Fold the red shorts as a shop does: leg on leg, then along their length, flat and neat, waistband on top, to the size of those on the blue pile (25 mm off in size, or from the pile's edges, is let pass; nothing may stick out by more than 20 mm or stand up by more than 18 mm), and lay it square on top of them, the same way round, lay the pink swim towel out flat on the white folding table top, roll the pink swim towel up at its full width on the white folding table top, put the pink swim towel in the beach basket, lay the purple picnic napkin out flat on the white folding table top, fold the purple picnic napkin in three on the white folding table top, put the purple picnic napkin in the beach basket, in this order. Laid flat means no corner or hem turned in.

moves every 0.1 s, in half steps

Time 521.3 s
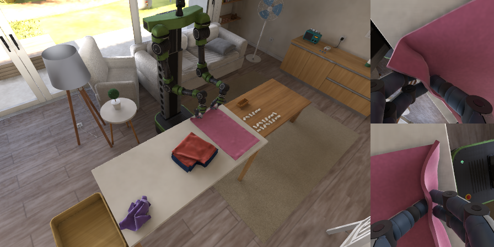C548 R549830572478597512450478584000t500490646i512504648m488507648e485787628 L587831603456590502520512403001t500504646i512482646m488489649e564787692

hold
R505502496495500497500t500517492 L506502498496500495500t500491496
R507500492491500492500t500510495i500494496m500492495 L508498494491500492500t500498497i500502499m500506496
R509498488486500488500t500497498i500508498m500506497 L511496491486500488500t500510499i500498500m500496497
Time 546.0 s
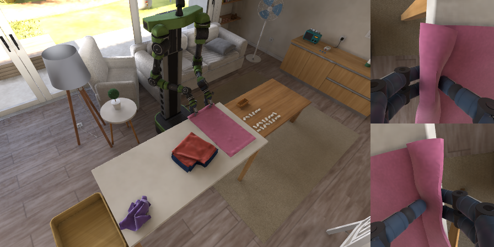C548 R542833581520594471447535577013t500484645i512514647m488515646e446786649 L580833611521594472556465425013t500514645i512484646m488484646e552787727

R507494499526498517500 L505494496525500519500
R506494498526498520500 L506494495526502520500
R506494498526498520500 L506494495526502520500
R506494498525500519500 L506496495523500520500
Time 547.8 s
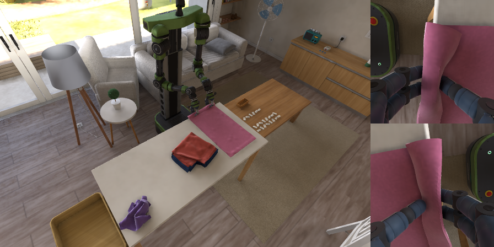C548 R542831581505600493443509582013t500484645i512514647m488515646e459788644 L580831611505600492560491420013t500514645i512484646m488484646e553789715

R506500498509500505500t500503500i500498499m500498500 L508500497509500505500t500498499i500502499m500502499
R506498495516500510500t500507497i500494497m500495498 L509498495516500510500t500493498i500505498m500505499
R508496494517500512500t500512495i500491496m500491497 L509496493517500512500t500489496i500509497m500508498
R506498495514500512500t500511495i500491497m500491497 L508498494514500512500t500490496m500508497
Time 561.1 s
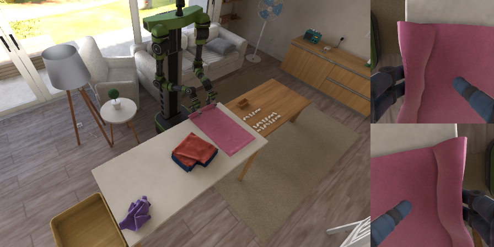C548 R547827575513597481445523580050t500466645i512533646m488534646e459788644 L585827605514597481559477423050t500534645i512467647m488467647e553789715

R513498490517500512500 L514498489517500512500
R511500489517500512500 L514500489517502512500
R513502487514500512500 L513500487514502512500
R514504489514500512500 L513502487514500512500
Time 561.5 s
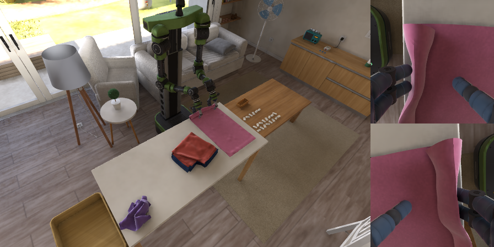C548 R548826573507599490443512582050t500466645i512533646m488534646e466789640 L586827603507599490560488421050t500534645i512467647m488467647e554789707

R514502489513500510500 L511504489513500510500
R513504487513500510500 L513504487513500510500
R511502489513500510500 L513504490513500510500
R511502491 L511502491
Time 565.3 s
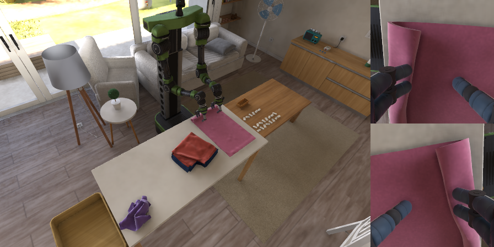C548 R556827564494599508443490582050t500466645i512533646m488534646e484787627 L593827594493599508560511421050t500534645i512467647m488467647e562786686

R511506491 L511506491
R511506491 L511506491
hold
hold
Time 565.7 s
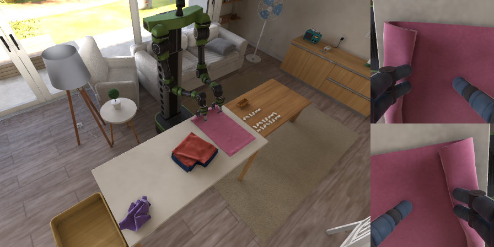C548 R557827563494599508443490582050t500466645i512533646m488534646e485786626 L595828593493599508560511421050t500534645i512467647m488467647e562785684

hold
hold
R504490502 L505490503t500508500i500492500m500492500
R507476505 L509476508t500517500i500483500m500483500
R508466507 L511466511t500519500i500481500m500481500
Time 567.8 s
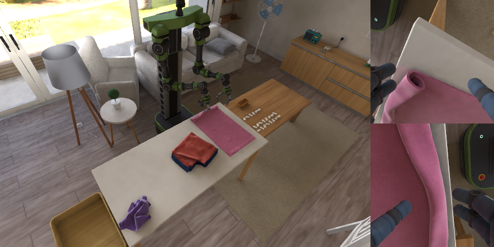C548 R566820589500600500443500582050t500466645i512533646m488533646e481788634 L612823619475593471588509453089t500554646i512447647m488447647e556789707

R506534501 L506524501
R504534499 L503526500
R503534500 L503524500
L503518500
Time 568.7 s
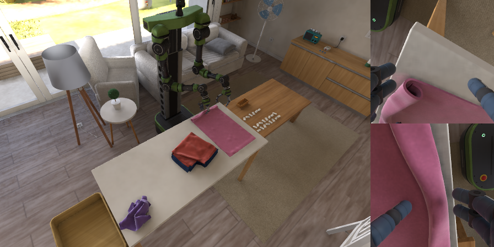C548 R566827589500600501443500582050t500466645i512533646m488533646e479788635 L612827619475593471588509453089t500554646i512447647m488447647e555789707

hold
R506504498
R508504494
R509504493
R511504491
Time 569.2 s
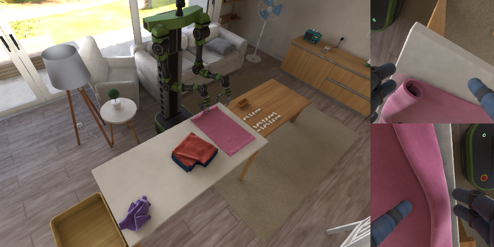C548 R566827589500600501443500582050t500466645i512533646m488533646e480788635 L612827619475593471588509453089t500554646i512447647m488447647e555789707

R511502491
R513500490
R513498487
R513496487
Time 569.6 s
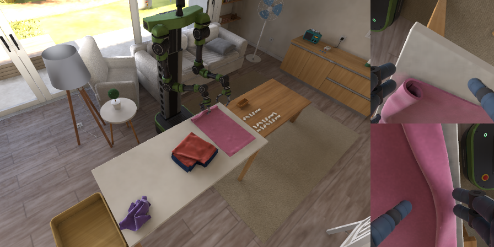C548 R568826587500600501443500582050t500466645i512533646m488533646e482788634 L612827619475593471588509453089t500554646i512447647m488447647e555789707

R513496487
R513496487
R513496487
R513496487
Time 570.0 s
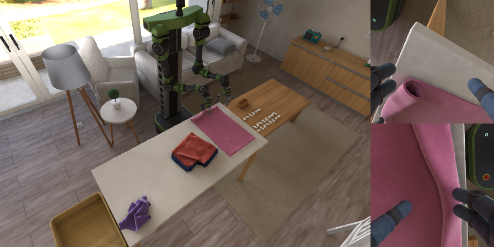C548 R570825585500600501443500582050t500466645i512533646m488533646e484787633 L612827619475593471588509453089t500554646i512447647m488447647e555789707

R513498487
R514500486
R514502486
R514502486
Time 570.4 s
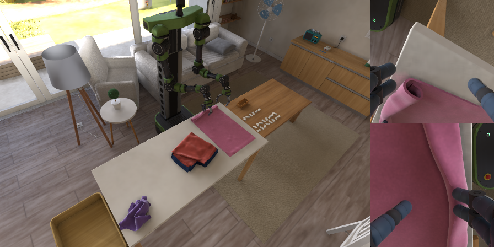C548 R571825583500600501443500582050t500466645i512533646m488533646e486787632 L612827619475593471588509453089t500554646i512447647m488447647e555789707

R514502486
R514502486
R514504486
R514504486
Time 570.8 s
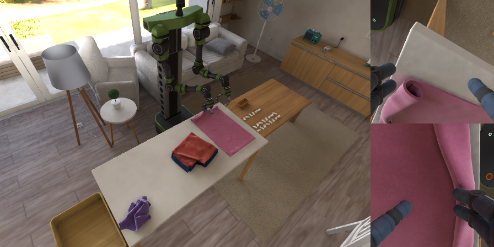C548 R573825581500600501443500582050t500466645i512533646m488533646e488786630 L612827619475593471588509453089t500554646i512447647m488447647e555789707

hold
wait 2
R504504499
hold
hold
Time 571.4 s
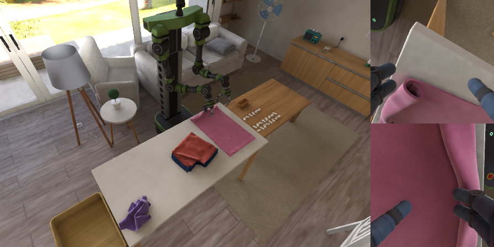C548 R574825580500600501443500582050t500466645i512533646m488533646e489786630 L612827619475593471588509453089t500554646i512447647m488447647e555789707

R493502513
R481500525
R474498535
R471500538
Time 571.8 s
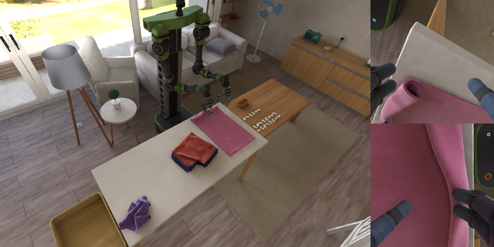C548 R571824583501600500443500582050t500466645i512533646m488533646e487787631 L612827619475593471588509453089t500554646i512447647m488447647e555789707

R471508541
R471518541
R478530530
R488536517
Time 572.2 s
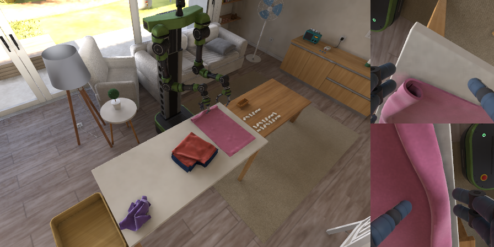C548 R566826589501600500443500582050t500466645i512533646m488533646e480788635 L612827619475593471588509453089t500554646i512447647m488447647e555789707

R500530503
R508520494
R511510489
R514506486
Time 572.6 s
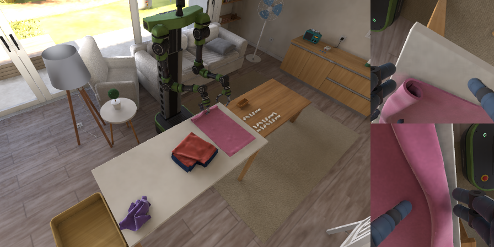C548 R567829588500600501443500582050t500466645i512533646m488533646e480788635 L612827619475593471588509453089t500554646i512447647m488447647e555789707

R514502486
R516498485
R516496485
R514496486
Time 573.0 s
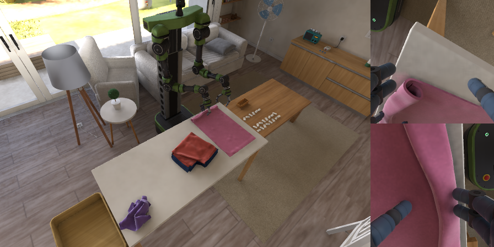C548 R569828586500600501443500582050t500466645i512533646m488533646e482788634 L612827619475593471588509453089t500554646i512447647m488447647e555789707

R514498486
R516498485
R516498485
R516498485
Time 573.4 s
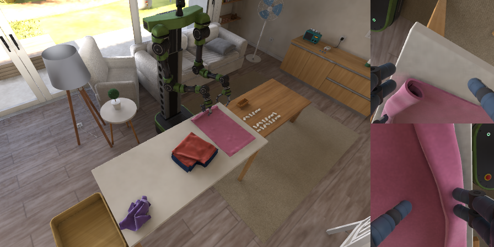C548 R571827584500600501443500582050t500466645i512533646m488533646e485787632 L612827619475593471588509453089t500554646i512447647m488447647e555789707

hold
hold
hold
R504502499
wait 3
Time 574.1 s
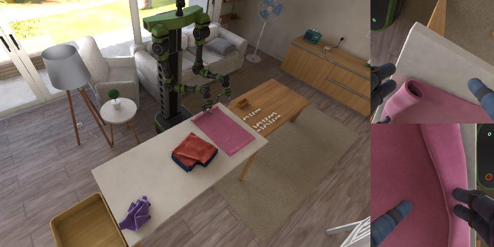C548 R571827583500600501443500582050t500466645i512533646m488533646e486787632 L612827619475593471588509453089t500554646i512447647m488447647e555789707

R501496504
R496488511
R480492529502500503500
R468500543505500506500
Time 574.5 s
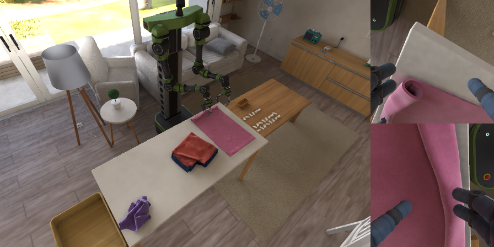C548 R570825584500600501443500582050t500466645i512533646m488533646e485787632 L612827619475593471588509453089t500554646i512447647m488447647e555789707

R470514539507500505500
R483522524507500505500
R496528511
R501530504505500503500
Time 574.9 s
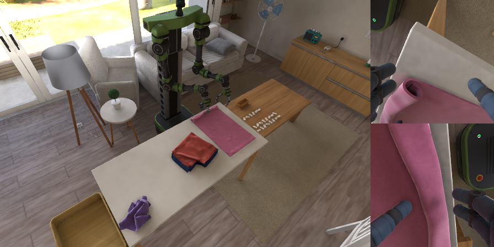C548 R566828589498600504443495582050t500466645i512533646m488533646e481788634 L612827619475593471588509453089t500554646i512447647m488447647e555789707

R501530502
R501528502502500503500
R500522500502500503500
R503514500
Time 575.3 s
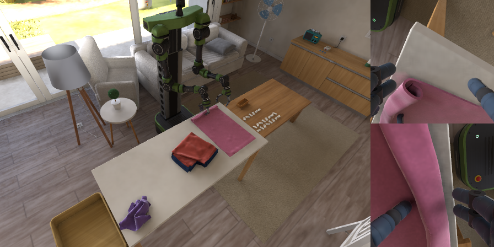C548 R566832590496600506443493582050t500465645i512533646m488533646e481788634 L612827619475593471588509453089t500554646i512447647m488447647e555789707

hold
hold
R505504496505500503500t500504500i500496500m500496500
R508504494512500509500t500505500i500495500m500495500
R508502491517500512500m500495500
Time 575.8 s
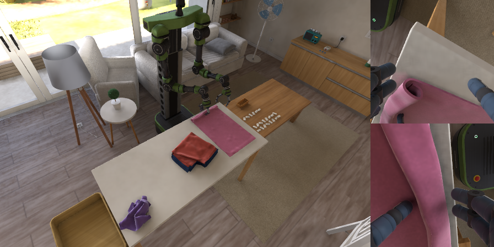C548 R566832589495600508443491582046t500468645i512530646m488531647e483787633 L612827619475593471588509453089t500554646i512447647m488447647e555789707

R508502491517500512500t500505500i500496500m500495500
R505504493513500510500t500504499
R505504496t500513497i500490498m500490498
Rt500503500i500498500m500498500
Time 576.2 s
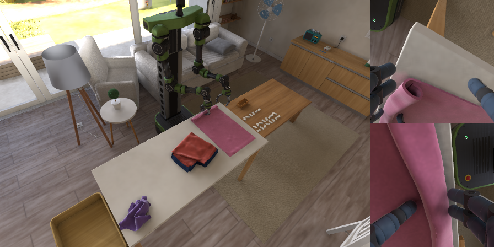C548 R567831588490598515444482581034t500474644i512526646m488525646e488786630 L612827619475593471588509453089t500554646i512447647m488447647e555789707

Rt500509498i500492498m500492498
Rt500494502i500503501m500503501
Rt500494502
Rt500492502i500505501m500505501
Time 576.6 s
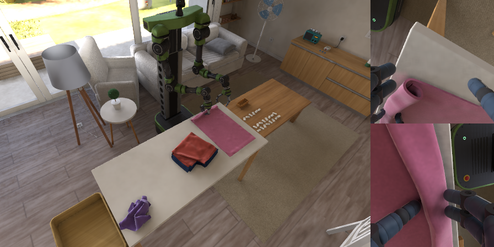C548 R567831588489598516444481581030t500476645i512523646m488523646e488786630 L612827619475593471588509453089t500554646i512447647m488447647e555789707

Rt500494502
Rt500494501
R503506498
R503506498
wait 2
Rt500497501
Rt500500501i500498500m500498500
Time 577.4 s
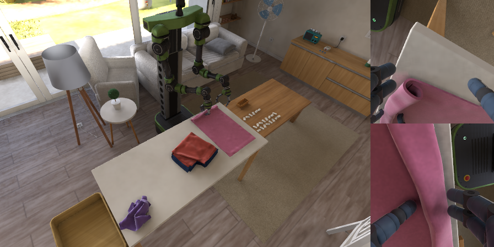C548 R567831588489598516444481581037t500472646i512526646m488526646e488786630 L612827619475593471588509453089t500554646i512447647m488447647e555789707

R505506496505500503500t500505500i500495500m500495500
R508506494512500509500t500505500
R509506493518500514500t500506499i500496500m500495500
R509506493520500515500m500498500
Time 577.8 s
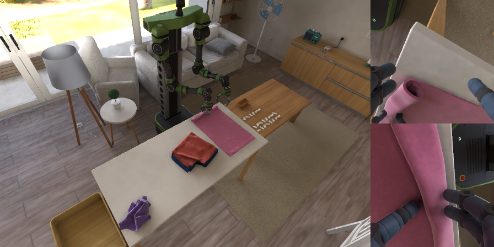C548 R568831587485597521445474579026t500478645i512521646m488521646e491785628 L612827619475593471588509453089t500554646i512447647m488447647e555789707

R508506494517500512500t500516494i500488496m500488496
Rt500525489i500480493m500480493
Rt500523489i500481493m500481493
Rt500512496i500489497m500489497
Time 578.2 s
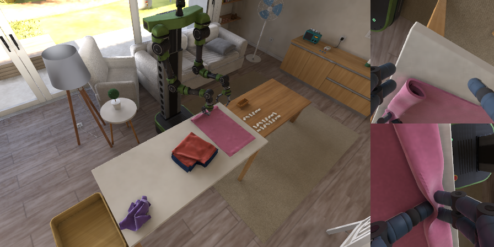C548 R568831587481594527446467578000t500493639i512510643m488510643e495784626 L612827619475593471588509453089t500554646i512447647m488447647e555789707

Rt500503500i500495499m500495499
Rt500499502i500499501m500498501
Rt500498503i500500501m500499501
Rt500497503i500500501m500500501
Rt500497502i500501501m500501501
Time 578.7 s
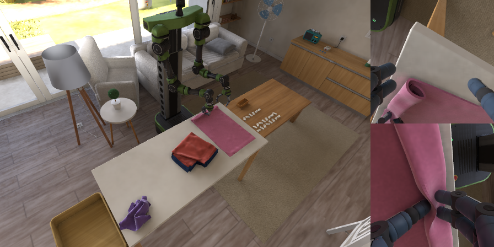C548 R568831587482594527446467578005t500489644i512512645m488511645e495784625 L612827619475593471588509453089t500554646i512447647m488447647e555789707

Ri500500501
Rt500499501
Rt500499501i500500501
Rt500499501
hold
R506502498502500503500
R508500494508500507500
R511500489513500510500
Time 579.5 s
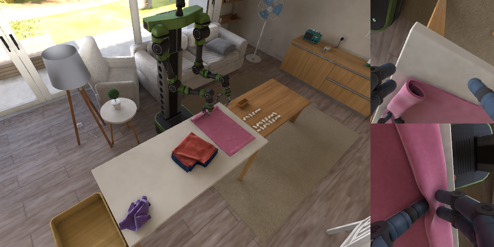C548 R568831587480593529447465577007t500487645i512512646m488512646e496783625 L612827619475593471588509453089t500554646i512447647m488447647e555789707

R513498487517500512500
R513500487517500512500
R513500487516500510500
R511504489513500510500
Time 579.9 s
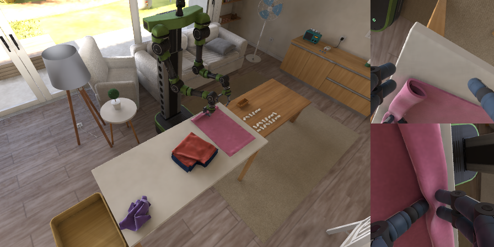C548 R570830585474589538449454573007t500487645i512512646m488512646e502780620 L612827619475593471588509453089t500554646i512447647m488447647e555789707

R511506489512500509500
R511506489512500509500
R511506489512500509500
R508506491511500507500
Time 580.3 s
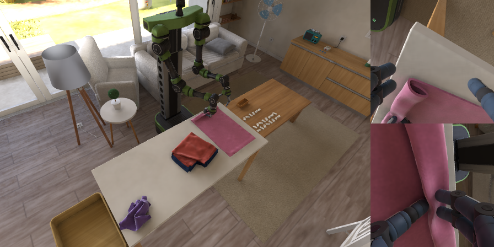C548 R571831583470585544451447570007t500487645i512512646m488512646e507777617 L612827619475593471588509453089t500554646i512447647m488447647e555789707

hold
hold
R504504499t500499500
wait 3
R504502499497500500500
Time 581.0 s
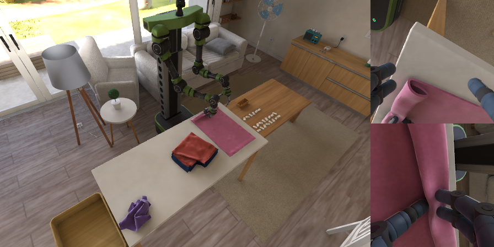C548 R571831583469584545452445569008t500487645i512512646m488512646e509776615 L612827619475593471588509453089t500554646i512447647m488447647e555789707

R506500495491500495500t500498501i500502500m500502501
R508500494483500488500t500494501i500506500m500506501
R509498493476500483500t500490501i500510501m500510501
R509498493472500481500t500490500i500509500m500510500
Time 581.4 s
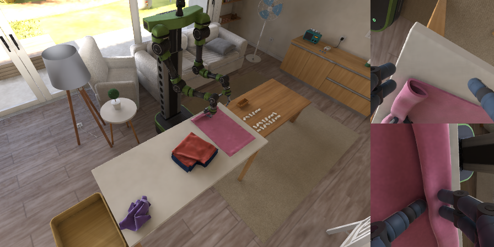C548 R572830582473588539450453572016t500483645i512516647m488516647e506778617 L612827619475593471588509453089t500554646i512447647m488447647e555789707

R509498493471500480500t500491500
R509498493472500481500t500494500
R508500494479500486500t500496500m500501500
Ri500501500
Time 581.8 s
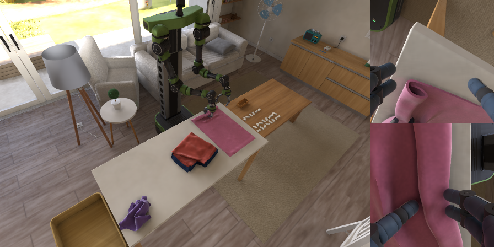C548 R573829580483595525445470578031t500474645i512522646m488523647e500781622 L612827619475593471588509453089t500554646i512447647m488447647e555789707

Rt500501500
R502504499t500502500
hold
hold
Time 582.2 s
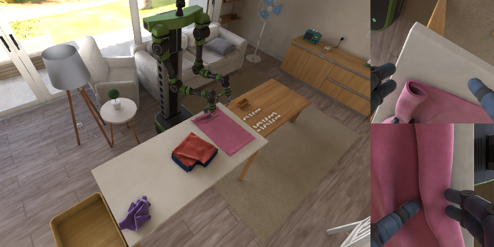C548 R573829580485596523445473579030t500475645i512523646m488523647e499782623 L612827619475593471588509453089t500554646i512447647m488447647e555789707

R506500495489500493500t500492500i500509500m500509500
R511498491478500485500t500490500i500510500m500510500
R514494489470500478500
R514492489467500478500t500496500
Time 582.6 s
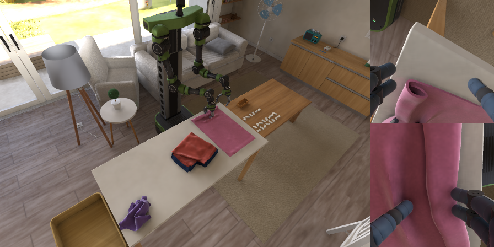C548 R575829579492599512443486581048t500466645i512532647m488532647e496783625 L612827619475593471588509453089t500554646i512447647m488447647e555789707

R513494487474500483500
R513496487483500488500
R513498487489500493500
R513500490
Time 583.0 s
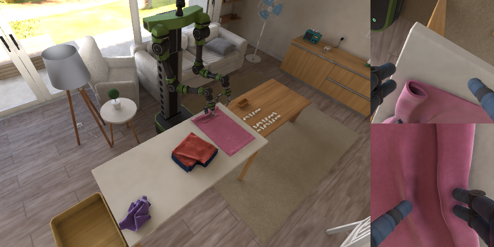C548 R576827576499600501443499582050t500466645i512533647m488533647e492785628 L612827619475593471588509453089t500554646i512447647m488447647e555789707

R509500493
R506502495499500498500
hold
hold
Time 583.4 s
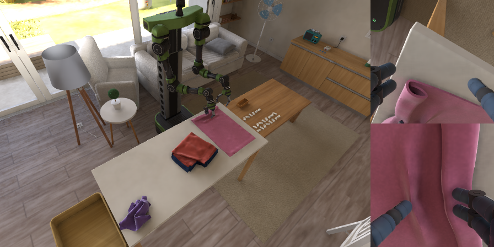C548 R577827576500600500443500582050t500466645i512533647m488533647e493785628 L612827619475593471588509453089t500554646i512447647m488447647e555789707

hold
R501492502509500508500
R501484504518500514500
R496486511525500519500
R489498519528500519500
